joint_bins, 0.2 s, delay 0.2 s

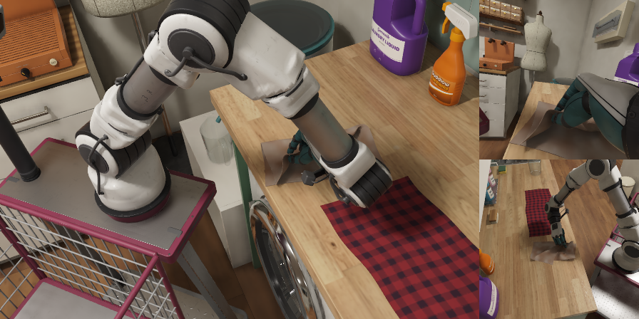R joints 98 37 14 114 39 87 -125, 426 -431 952, 17 60 -78, 82 34 45, 0, tips 15 37 125, 16 53 125, 7 44 72, -10 41 64. Camera -238 -686 1668, 61 35 -71, 40 -91 -11

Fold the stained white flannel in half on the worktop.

128 129 128 128 128 128 128 0 128 128 128 128 128 128 128 128 128 128 128 128
